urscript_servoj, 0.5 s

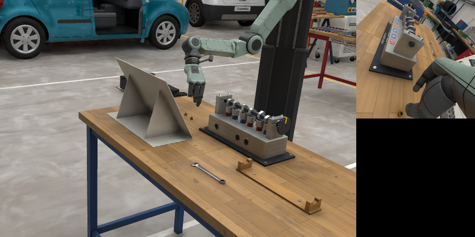R joints 48 31 66 35 -84 -70, 578 -367 958, 0 0 -100, 92 39 0, 17, tips 20 31 149, 20 82 150, 8 52 89, -13 49 79. Torso joints 801. Base. Camera 2388 -58 1549, -92 -20 -35, -23 97 7
servoj([0.8322, 0.5397, 1.1441, 0.6054, -1.4638, -1.2293])
rq_move(217)
set_thumb([0.020, 0.031, 0.149])
set_index([0.020, 0.082, 0.150])
set_middle([0.008, 0.052, 0.089])
set_ring([-0.013, 0.049, 0.079])
set_torso([0.801])
set_base([0.000, 0.000, 0.0000])

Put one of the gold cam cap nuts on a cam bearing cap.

servoj([0.8628, 0.6501, 0.8424, 0.6475, -1.4395, -1.5208])
rq_move(216)
set_thumb([0.020, 0.031, 0.148])
set_base([0.000, 0.000, 0.0004])
